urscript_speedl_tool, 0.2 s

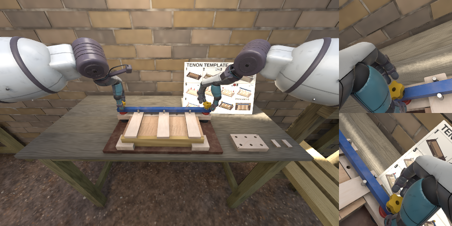R 186 296 474, 2 100 0, -45 1 90, 53, tips 21 21 153, 30 95 155, 6 94 154. L -239 295 478, 2 100 0, 29 0 -96, 53, tips 22 -21 153, 30 -95 155, 6 -94 154. Camera 424, 0 60 80, 100 0 0

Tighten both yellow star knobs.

speedl(in_tool([0.002, -0.003, -0.002, 0.00, 0.00, -1.39]), a=5) # right
rq_move(142) # right
set_thumb([0.000, 0.000, 0.000]) # right
set_index([0.000, 0.000, 0.000]) # right
set_middle([0.000, 0.000, 0.000]) # right
speedl(in_tool([0.003, -0.003, 0.001, -0.02, -0.02, -1.42]), a=5) # left
rq_move(142) # left
set_thumb([0.000, 0.000, 0.000]) # left
set_index([0.000, 0.000, 0.000]) # left
set_middle([0.000, 0.000, 0.000]) # left
